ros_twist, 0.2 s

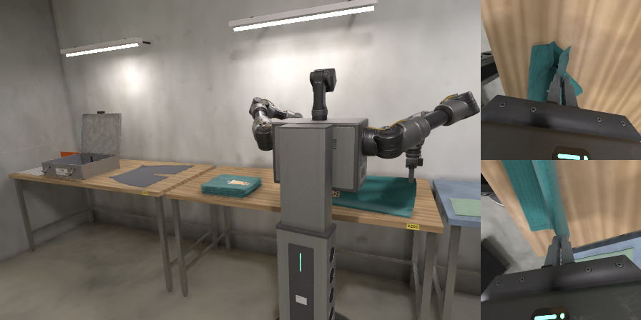R 479 -324 154, -6 0 -100, 100 -2 -5, 4. L 497 292 164, -6 1 -100, 100 -2 -6, 5. Base. Camera -1199 -413 646, 82 53 -23, 54 -84 -6

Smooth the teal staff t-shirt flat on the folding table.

right_twist: {linear: {x: 0.078, y: -0.001, z: -0.075}, angular: {x: 0.00, y: 0.05, z: 0.00}}
right_gripper: {position: 0.000}
left_twist: {linear: {x: 0.074, y: -0.003, z: -0.081}, angular: {x: -0.03, y: 0.05, z: 0.00}}
left_gripper: {position: 0.006}
cmd_vel: {linear: {x: 0.000, y: 0.000}, angular: {z: 0.00}}
